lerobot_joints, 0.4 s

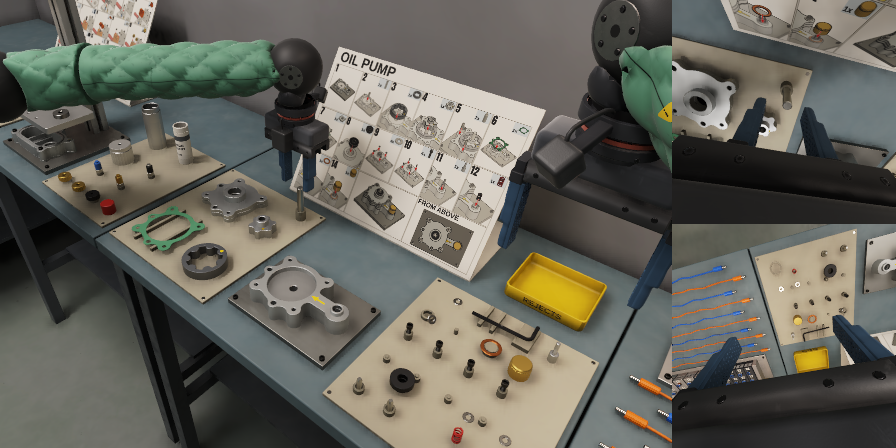R joints 99 58 -68 110 -74 115 -123, 665 -324 1080, 0 0 -100, 0 100 0, 110. L joints 94 40 -87 96 93 -95 56, 827 175 877, 0 0 -100, 0 -100 0, 43. Torso joints 457. Base. Camera 251 -380 1388, 62 50 -61, 64 -77 3
{"right_j1.pos": 99.2, "right_j2.pos": 57.6, "right_j3.pos": -68.3, "right_j4.pos": 110.5, "right_j5.pos": -74.2, "right_j6.pos": 115.2, "right_j7.pos": -122.7, "right_grip.pos": 100, "left_j1.pos": 94.1, "left_j2.pos": 40.3, "left_j3.pos": -86.6, "left_j4.pos": 95.6, "left_j5.pos": 93.1, "left_j6.pos": -95.3, "left_j7.pos": 55.5, "left_grip.pos": 39, "t1.pos": 456.9, "forward.pos": 0.0, "left.pos": 0.0, "turn_left.pos": 0.0}

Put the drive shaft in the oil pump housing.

{"right_j1.pos": 99.2, "right_j2.pos": 57.6, "right_j3.pos": -68.3, "right_j4.pos": 110.5, "right_j5.pos": -74.2, "right_j6.pos": 115.2, "right_j7.pos": -122.7, "right_grip.pos": 100, "left_j1.pos": 92.9, "left_j2.pos": 39.9, "left_j3.pos": -86.9, "left_j4.pos": 95.4, "left_j5.pos": 92.1, "left_j6.pos": -94.4, "left_j7.pos": 55.6, "left_grip.pos": 23, "t1.pos": 456.9, "forward.pos": -0.1, "left.pos": 0.0, "turn_left.pos": 0.0}
